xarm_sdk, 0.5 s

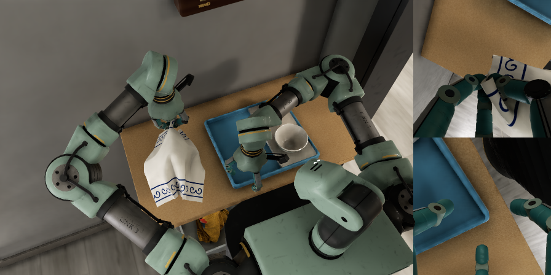R 325 14 99, 1 0 -100, -50 87 0, 76, tips 0 -46 147, 40 23 147, -40 23 147. L 479 195 262, 16 0 -99, -54 -84 -9, 2, tips 0 16 146, 5 2 148, -4 2 148. Base. Camera -74 246 1006, 53 -15 -84, -35 -94 -5
right.set_servo_cartesian([325.4, 14.3, 98.7, -180.0, 0.3, -150.0])
right.set_gripper_position(452)
right.move_thumb(0.0, -46.1, 146.7)
right.move_index(39.6, 22.8, 146.9)
right.move_middle(-39.6, 22.8, 146.9)
left.set_servo_cartesian([479.1, 195.4, 262.2, -174.9, -7.7, -33.5])
left.set_gripper_position(9)
left.move_thumb(0.0, 16.1, 145.7)
left.move_index(5.4, 1.7, 148.3)
left.move_middle(-4.2, 1.7, 147.6)
base.move(0.0, 0.0, 0.0)

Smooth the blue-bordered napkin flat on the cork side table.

right.set_servo_cartesian([325.5, 14.4, 98.6, -180.0, 0.4, -150.0])
right.set_gripper_position(453)
right.move_thumb(0.0, -45.5, 146.8)
right.move_index(39.3, 22.5, 146.9)
right.move_middle(-39.9, 23.1, 146.9)
left.set_servo_cartesian([468.6, 197.0, 273.9, -175.0, -7.5, -33.5])
left.set_gripper_position(91)
left.move_thumb(0.0, 3.5, 139.6)
left.move_index(-19.0, 10.9, 131.9)
left.move_middle(18.2, 11.2, 132.1)
